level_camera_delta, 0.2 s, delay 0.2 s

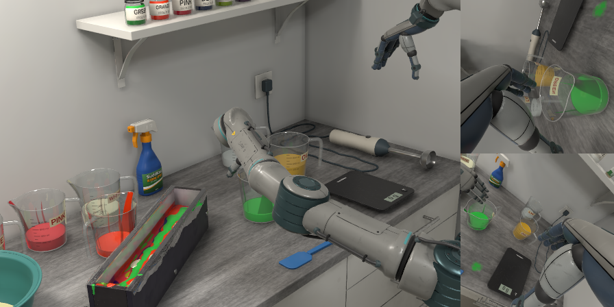R 380 443 1550, 0 100 0, -65 0 76, 93, tips 15 -10 122, 21 103 119, 4 105 123, -13 105 119, -28 101 98. L 18 678 1551, -30 83 47, -75 10 -65, 93, tips 15 10 122, 21 -103 119, 4 -105 123, -13 -106 119, -28 -102 98. Camera 854, -2 38 92, 100 4 0

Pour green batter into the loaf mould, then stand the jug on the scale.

R500500500 L495525506500501500476t500482500i500514504m500519500r500517500l500511505
